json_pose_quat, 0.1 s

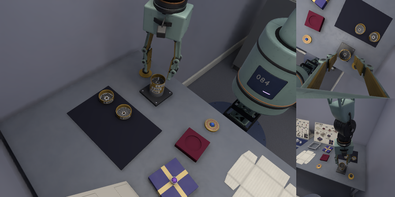R 501 -290 918, 0 0 -100, 39 -92 0, 76. Camera 920 43 1422, -46 -41 -79, -73 68 7
{"arm": {"position": [0.501, -0.290, 0.918], "rotation": [0.001, 0.980, 0.197, 0.000], "gripper": 0.076}}

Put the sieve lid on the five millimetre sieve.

{"arm": {"position": [0.496, -0.303, 0.928], "rotation": [0.001, 0.961, 0.277, 0.000]}}
